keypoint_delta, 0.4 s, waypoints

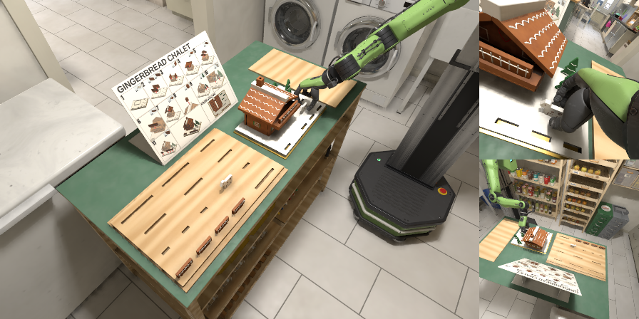R 243 788 893, -10 99 -14, -76 1 65, 29, tips 15 25 124, 24 69 125, 6 69 125, -10 41 65. Base. Camera 836, -1 78 62, 100 1 0

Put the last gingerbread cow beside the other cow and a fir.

R500491500496500503503500497t500500500i500499500m500500500r500500500 B500500500
